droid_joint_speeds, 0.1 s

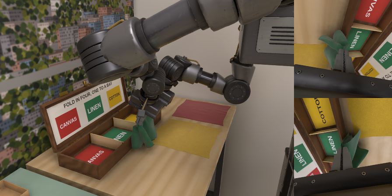R joints 3 -2 -9 113 -65 -98 -9, 442 -141 135, 40 -3 -91, -90 13 -40, 3. L joints 65 6 -104 98 -51 -47 68, 453 -50 134, 36 -30 -88, 91 -7 40, 2. Torso joints 944. Base. Camera 151 756 553, 30 -89 -35, -95 -32 -1

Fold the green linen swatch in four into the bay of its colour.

[0.44, 0.11, -0.12, -0.61, 0.07, 0.07, 0.09, 0.95, 0.11, -0.04, -0.09, -0.58, 0.40, 0.62, -0.41, 1.00, -0.004, 0.000, 0.000, 0.00]
